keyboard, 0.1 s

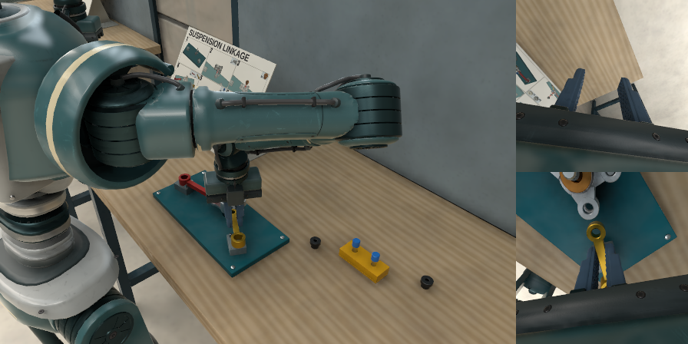R -54 620 680, 0 100 0, 98 0 18, 11. L -432 409 1011, 0 100 0, -100 0 4, 46. Base. Camera 687, 0 59 81, 100 1 0

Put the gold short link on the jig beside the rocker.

R> a1 f5 x11
